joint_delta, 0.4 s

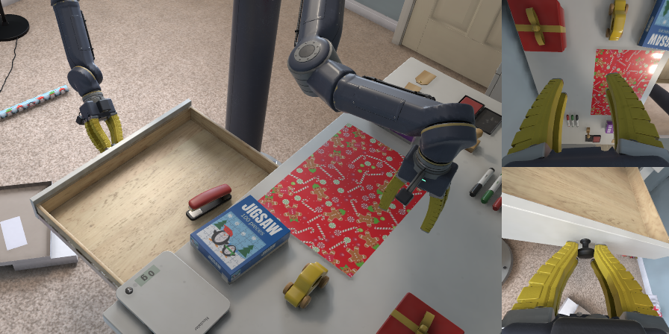R joints 49 42 -104 82 25 12 -1, 544 -144 27, 38 75 -54, 92 -22 34, 23. L joints 76 19 65 62 64 139 53, 560 723 405, 0 0 -100, 0 -100 0, 71. Camera 1347 776 1265, -60 -32 -74, -55 83 8

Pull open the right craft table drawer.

R498502497498498499498478 L488494489518516492517499
